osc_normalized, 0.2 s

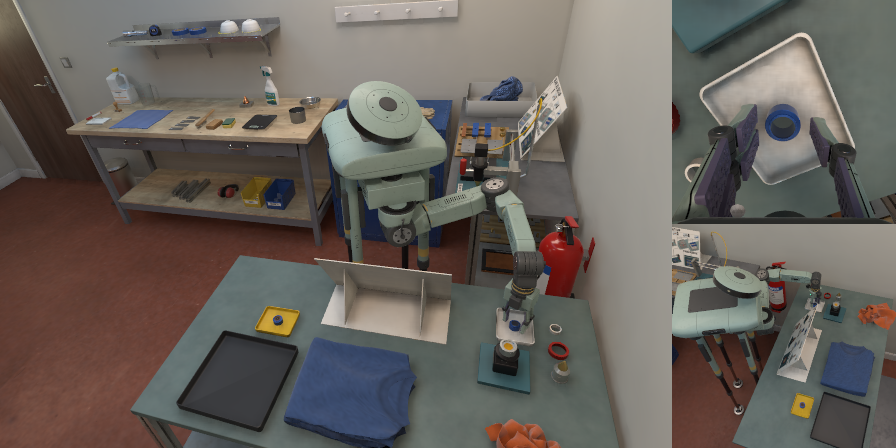R 603 277 875, 0 0 -100, -80 -59 0, 50. Base. Camera 1422 -311 1977, -80 6 -59, 15 98 -11

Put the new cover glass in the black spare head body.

[-0.004, 0.005, -0.008, 0.000, 0.000, 0.000, 0.17, 0.000, 0.000, 0.000]
